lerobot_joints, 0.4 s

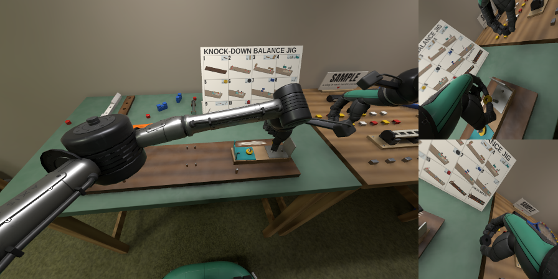R joints 84 96 -71 114 -105 62 -148, 473 -444 138, 0 1 -100, 99 -17 0, 23, tips 15 28 124, 24 65 125, 6 65 125, -10 42 58, -22 41 53. L joints 85 -10 -81 80 45 -77 56, 449 -249 83, 0 1 -100, -84 54 1, 8, tips 18 -30 107, 18 -62 108, 6 -44 64, -10 -42 58, -21 -42 52. Torso joints 232. Base. Head -5 38. Camera 146 -8 434, 69 -7 -72, -9 -100 1
{"right_j1.pos": 83.6, "right_j2.pos": 96.3, "right_j3.pos": -70.7, "right_j4.pos": 114.0, "right_j5.pos": -104.9, "right_j6.pos": 61.6, "right_j7.pos": -148.0, "right_grip.pos": 24, "right_thumb_x.pos": 14.7, "right_thumb_y.pos": 27.6, "right_thumb_z.pos": 124.5, "right_index_x.pos": 24.0, "right_index_y.pos": 65.3, "right_index_z.pos": 125.4, "right_middle_x.pos": 6.3, "right_middle_y.pos": 65.4, "right_middle_z.pos": 125.0, "right_ring_x.pos": -10.2, "right_ring_y.pos": 42.4, "right_ring_z.pos": 58.0, "right_little_x.pos": -21.6, "right_little_y.pos": 41.0, "right_little_z.pos": 52.6, "left_j1.pos": 85.0, "left_j2.pos": -9.7, "left_j3.pos": -81.3, "left_j4.pos": 79.9, "left_j5.pos": 44.9, "left_j6.pos": -77.4, "left_j7.pos": 55.8, "left_grip.pos": 9, "left_thumb_x.pos": 17.9, "left_thumb_y.pos": -30.1, "left_thumb_z.pos": 106.7, "left_index_x.pos": 18.1, "left_index_y.pos": -62.3, "left_index_z.pos": 108.0, "left_middle_x.pos": 6.5, "left_middle_y.pos": -44.4, "left_middle_z.pos": 64.3, "left_ring_x.pos": -10.5, "left_ring_y.pos": -42.3, "left_ring_z.pos": 57.6, "left_little_x.pos": -21.5, "left_little_y.pos": -41.6, "left_little_z.pos": 52.0, "t1.pos": 231.7, "forward.pos": 0.0, "left.pos": 0.0, "turn_left.pos": 0.0, "pan.pos": -5.1, "tilt.pos": 37.9}

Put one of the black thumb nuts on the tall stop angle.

{"right_j1.pos": 83.5, "right_j2.pos": 96.4, "right_j3.pos": -70.8, "right_j4.pos": 114.0, "right_j5.pos": -104.9, "right_j6.pos": 61.5, "right_j7.pos": -148.0, "right_grip.pos": 8, "right_thumb_x.pos": 15.8, "right_thumb_y.pos": 36.2, "right_thumb_z.pos": 121.8, "right_index_x.pos": 23.1, "right_index_y.pos": 60.0, "right_index_z.pos": 124.1, "right_middle_x.pos": 6.3, "right_middle_y.pos": 61.3, "right_middle_z.pos": 123.7, "right_ring_x.pos": -10.3, "right_ring_y.pos": 42.9, "right_ring_z.pos": 56.3, "right_little_x.pos": -21.5, "right_little_y.pos": 41.7, "right_little_z.pos": 51.0, "left_j1.pos": 87.2, "left_j2.pos": -9.7, "left_j3.pos": -85.9, "left_j4.pos": 79.0, "left_j5.pos": 47.3, "left_j6.pos": -73.2, "left_j7.pos": 58.7, "left_grip.pos": 0, "left_thumb_x.pos": 17.4, "left_thumb_y.pos": -32.1, "left_thumb_z.pos": 104.7, "left_index_x.pos": 19.1, "left_index_y.pos": -56.6, "left_index_z.pos": 105.2, "left_middle_x.pos": 6.5, "left_middle_y.pos": -44.5, "left_middle_z.pos": 64.3, "left_ring_x.pos": -10.7, "left_ring_y.pos": -42.6, "left_ring_z.pos": 57.6, "left_little_x.pos": -20.7, "left_little_y.pos": -40.9, "left_little_z.pos": 52.5, "t1.pos": 232.1, "forward.pos": 0.1, "left.pos": 0.2, "turn_left.pos": 0.0, "pan.pos": -5.0, "tilt.pos": 37.9}
